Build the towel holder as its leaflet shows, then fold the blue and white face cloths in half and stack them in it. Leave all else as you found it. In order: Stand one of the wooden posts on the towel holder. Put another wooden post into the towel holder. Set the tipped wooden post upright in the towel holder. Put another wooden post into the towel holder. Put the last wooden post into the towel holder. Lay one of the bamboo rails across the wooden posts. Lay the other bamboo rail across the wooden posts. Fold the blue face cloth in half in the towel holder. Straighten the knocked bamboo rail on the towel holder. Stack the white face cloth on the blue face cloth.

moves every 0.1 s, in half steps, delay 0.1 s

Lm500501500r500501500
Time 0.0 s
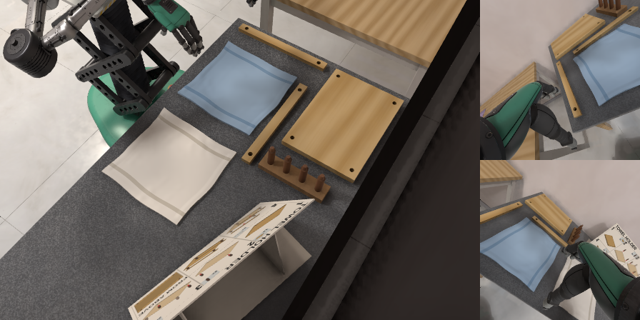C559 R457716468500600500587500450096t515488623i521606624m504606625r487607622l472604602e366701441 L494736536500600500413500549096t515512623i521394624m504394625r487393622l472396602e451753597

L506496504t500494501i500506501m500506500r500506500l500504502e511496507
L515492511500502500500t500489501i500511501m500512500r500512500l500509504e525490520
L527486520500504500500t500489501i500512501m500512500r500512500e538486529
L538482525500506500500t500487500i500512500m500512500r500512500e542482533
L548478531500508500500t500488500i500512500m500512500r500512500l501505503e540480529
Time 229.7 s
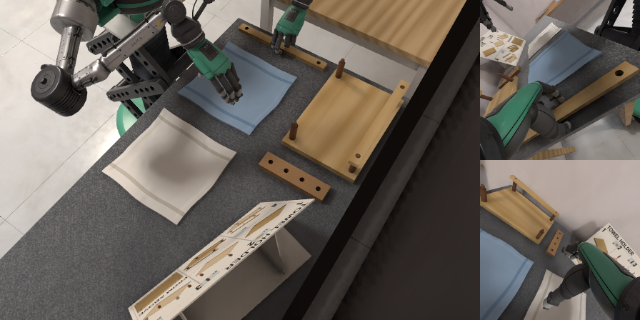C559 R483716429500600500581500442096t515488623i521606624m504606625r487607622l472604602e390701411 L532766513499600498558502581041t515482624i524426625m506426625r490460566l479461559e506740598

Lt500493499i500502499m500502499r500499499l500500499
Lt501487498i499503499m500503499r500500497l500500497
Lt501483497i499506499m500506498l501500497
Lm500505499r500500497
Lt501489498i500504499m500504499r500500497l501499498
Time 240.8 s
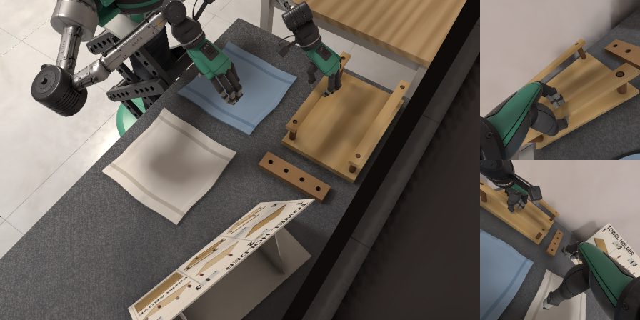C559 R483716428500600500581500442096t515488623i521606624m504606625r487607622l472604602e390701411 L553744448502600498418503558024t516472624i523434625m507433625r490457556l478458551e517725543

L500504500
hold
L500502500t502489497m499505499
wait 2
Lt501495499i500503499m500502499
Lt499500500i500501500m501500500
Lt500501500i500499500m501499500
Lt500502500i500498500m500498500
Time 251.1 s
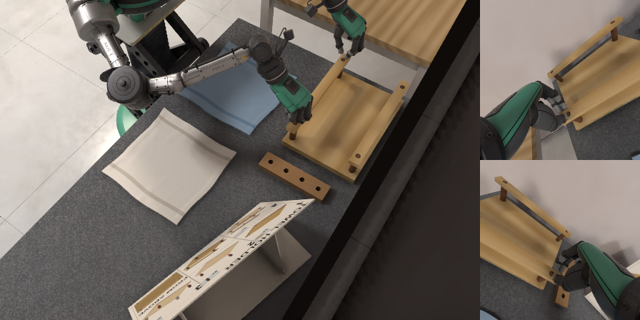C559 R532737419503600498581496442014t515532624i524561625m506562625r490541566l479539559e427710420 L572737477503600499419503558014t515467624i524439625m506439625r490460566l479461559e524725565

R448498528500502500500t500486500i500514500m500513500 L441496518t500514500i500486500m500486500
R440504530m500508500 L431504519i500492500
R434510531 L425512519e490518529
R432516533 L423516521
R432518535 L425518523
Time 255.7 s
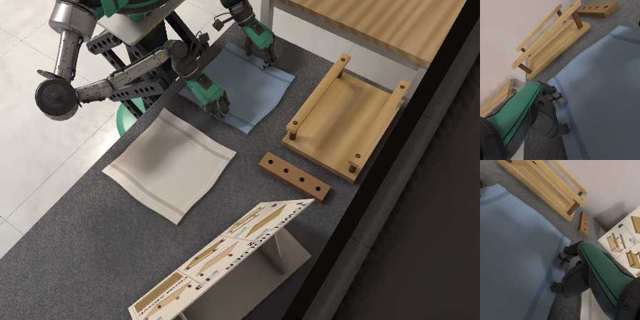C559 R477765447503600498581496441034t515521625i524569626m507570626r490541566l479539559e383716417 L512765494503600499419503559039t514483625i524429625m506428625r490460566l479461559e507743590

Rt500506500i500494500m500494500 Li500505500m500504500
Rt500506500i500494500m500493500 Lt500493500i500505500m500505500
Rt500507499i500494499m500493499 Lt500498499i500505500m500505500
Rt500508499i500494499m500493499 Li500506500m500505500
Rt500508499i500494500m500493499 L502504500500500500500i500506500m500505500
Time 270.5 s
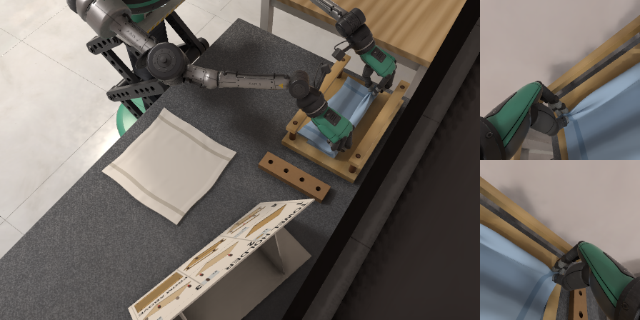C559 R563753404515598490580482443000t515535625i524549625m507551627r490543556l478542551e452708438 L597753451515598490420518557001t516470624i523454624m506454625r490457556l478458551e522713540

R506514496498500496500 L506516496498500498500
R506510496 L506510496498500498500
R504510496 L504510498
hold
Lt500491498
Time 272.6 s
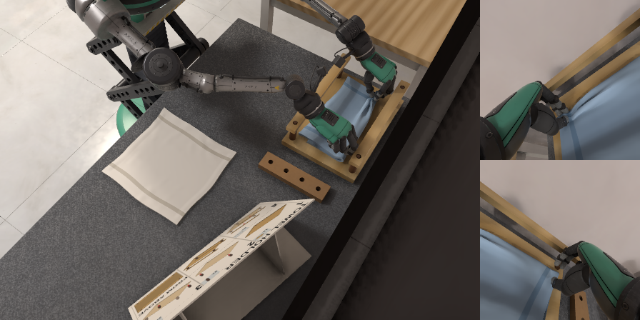C559 R564752403524595483578470444024t515528624i524566625m506566625r490540566l479539560e448711435 L598757450516598489420520557001t516470624i524454624m506454625r490457556l478458551e521713539

hold
R498498500
hold
hold
R496500506498500498500t500503500i500497500m500497500
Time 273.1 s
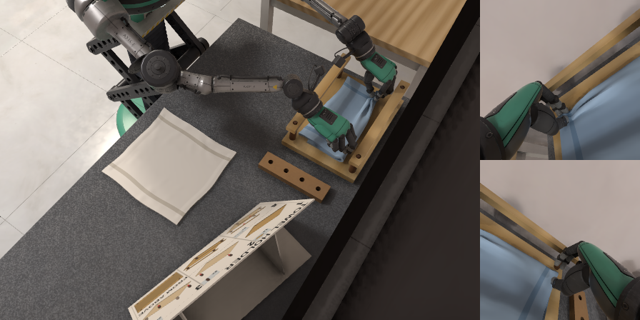C559 R563751403525595482577469445024t515528624i524566625m506566625r490540566l479539560e447711434 L598757450516598489420520557001t516470624i524454624m506454625r490457556l478458551e521713539

R491500511t500505500i500495500m500495500
R487502513498500498500i500495500
R485504513498500498500t500504500i500495500m500495500
R487508513498500498500t500504500i500495500m500495500
R489508513t500504500i500495500m500495500
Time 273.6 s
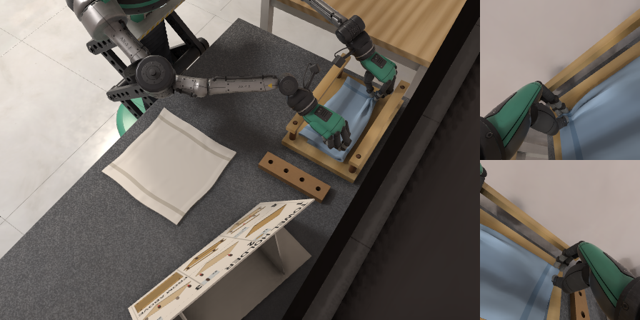C559 R561752406527594480577466445012t515533624i524560626m506560625r490540566l479539560e444713432 L598757450516598489420520557001t516470624i524454624m506454625r490457556l478458551e521713539

R493514509500500498500t500504500
R494518504t500503499i500498499m500498499l500500499
R498518502t500501500i500499500m500499500
R498516502t500503499i500498499m500498499
R498514502t500508498i499496499m500496499r500500497l500501498
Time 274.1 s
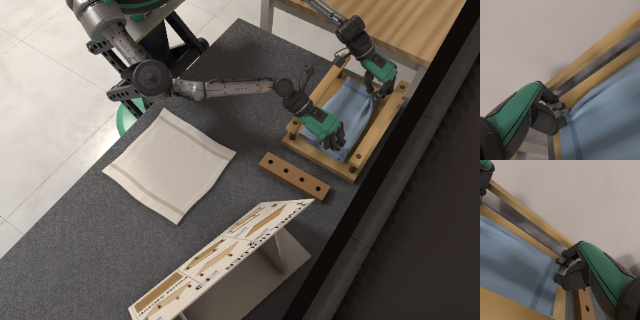C559 R559756408528594480576466445003t515537624i524555625m506555625r490540566l479539559e441717432 L598757450516598489420520557001t516470624i524454624m506454625r490457556l478458551e521713539

R498510502t499500500i500501500m500501500r499500500l500500501
Ri500502501m500502501r500500501l500500501
R500502500
Rt500498501
Rt500498501
hold
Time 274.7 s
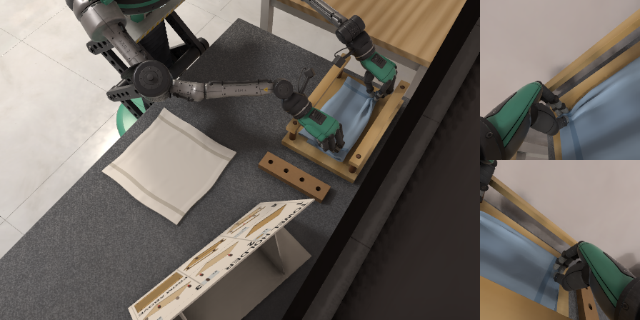C559 R559758408528594480576466445003t515539624i523556626m506556625r490540567l479539560e441717432 L598757450516598489420520557001t516470624i524454624m506454625r490457556l478458551e521713539

hold
R504498498t500498501
R506498496
R508498493
R508500493
R508500493
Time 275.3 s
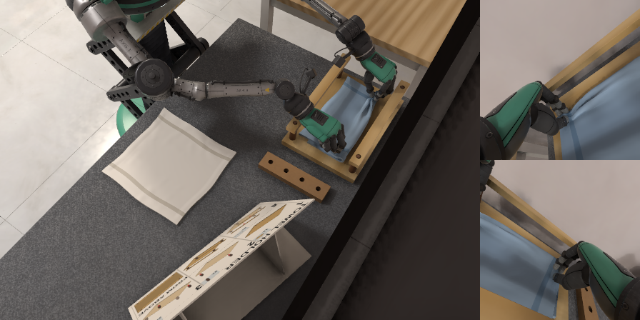C559 R561758407528594480576466445004t515537625i523556626m506556625r490540567l479539560e443716433 L598757450516598489420520557001t516470624i524454624m506454625r490457556l478458551e521713539

R508502495
R508502495
R506500496
Rt500500499
hold
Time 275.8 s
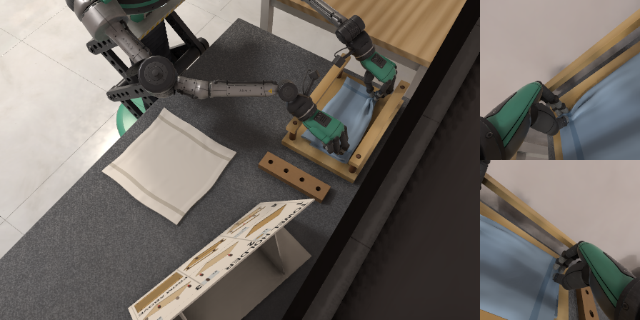C559 R562758406528594480576466445004t515537625i523556626m506556625r490540567l479539560e444716434 L598757450516598489420520557001t516470624i524454624m506454625r490457556l478458551e521713539

hold
hold
R500500500t500501500
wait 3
R498500502502500502500
R496500504504500506500
R494498506505500508500t500499501
R492500507507500510500
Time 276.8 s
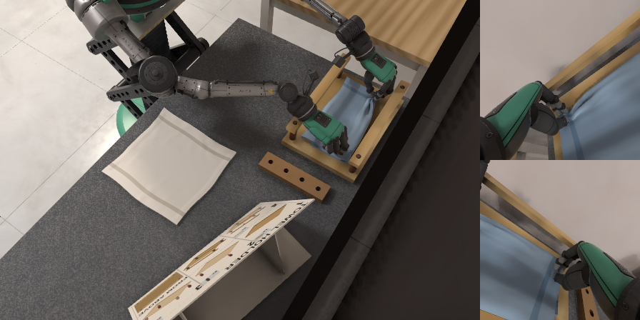C559 R561758406526595482577469445002t515539624i523556626m506556625r490540567l479539560e445715434 L598757450516598489420520557001t516470624i524454624m506454625r490457556l478458551e521713539

R492500507507500510500
R492500505507500510500
R492500505507500510500
R492502507509500511500t500498500
R492500507509500511500
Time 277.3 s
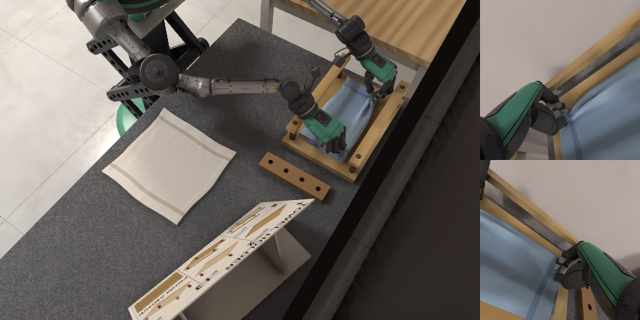C559 R559758408518598488579478443002t515539625i523556626m506556625r490540567l479539560e446713434 L598757450516598489420520557001t516470624i524454624m506454625r490457556l478458551e521713539

R492500507507500512500
R494500504507500510500
R494500504507500510500t499497501
R492500507507500508500
R494500504505500508500
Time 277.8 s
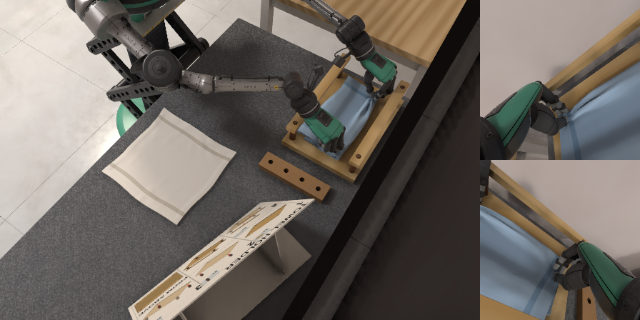C559 R557758409508599494581490442003t515538624i523556626m506556625r490540567l479539560e448711436 L598757450516598489420520557001t516470624i524454624m506454625r490457556l478458551e521713539

R496500502
hold
hold
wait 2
R500494500t500499500
R500488498
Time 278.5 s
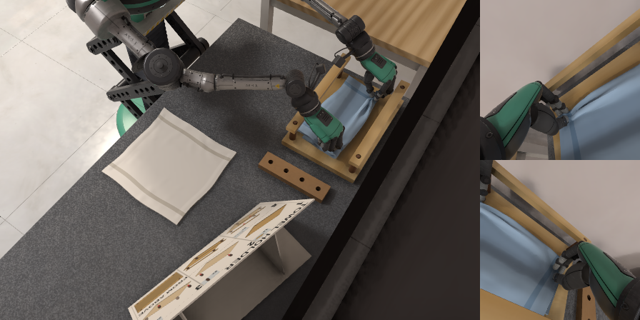C559 R556758410506600496581493442004t515537625i523556626m506556625r490540567l479539560e449711436 L598757450516598489420520557001t516470624i524454624m506454625r490457556l478458551e521713539

R504480496
R506478496t500501500
hold
R500494500
hold
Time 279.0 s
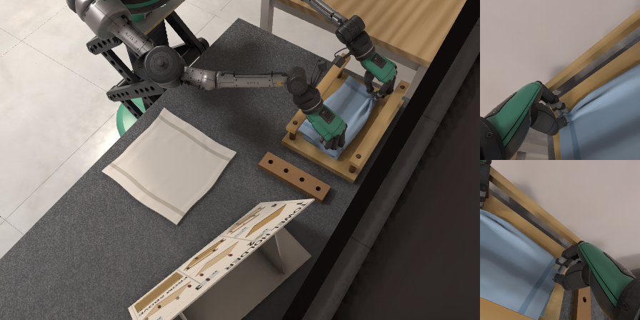C559 R557755409506600496581493442004t515537625i523556626m506556625r490540567l479539560e450709436 L598757450516598489420520557001t516470624i524454624m506454625r490457556l478458551e521713539

hold
R506498496t500498500i500502500m500502500
R511498491t500492500i500508500m500508500
R513496489t500487500i500513500m500513500
R513496487t500486500i500514500m500514500
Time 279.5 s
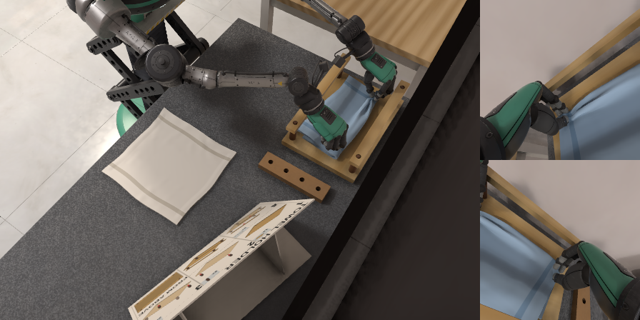C559 R559754408506600496581493442012t515534625i523560625m506560625r490540567l479539560e452707438 L598757450516598489420520557001t516470624i524454624m506454625r490457556l478458551e521713539

R515496487
R515498487
R513502489
R509506491
R506508496
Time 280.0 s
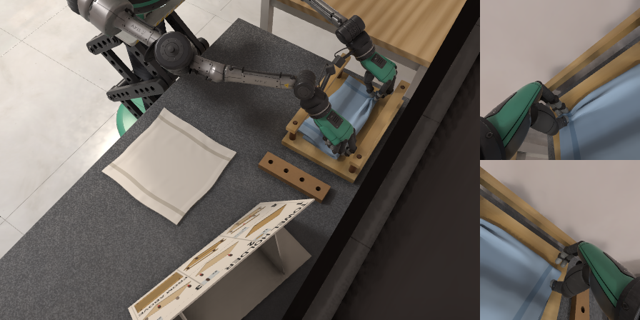C559 R562754405506600496581493442035t515522625i523572626m506572625r490540567l479539560e458703445 L598757450516598489420520557001t516470624i524454624m506454625r490457556l478458551e521713539

R504508498
hold
hold
hold
R500506500
